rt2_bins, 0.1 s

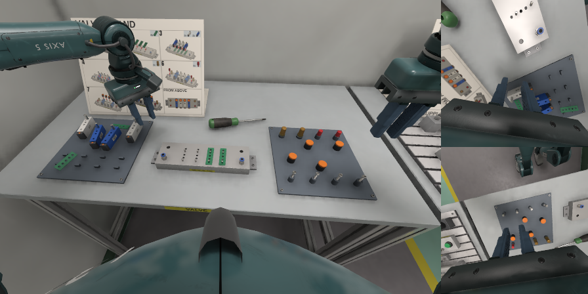R 363 -306 191, 0 0 -100, 7 100 0, 20. L 528 213 87, 1 0 -100, -71 70 -1, 29. Base. Head 0 48. Camera 108 0 428, 67 0 -74, 0 -100 0

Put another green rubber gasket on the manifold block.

0 128 128 128 128 128 128 209 135 144 128 127 129 143 188 128 128 128 128 128
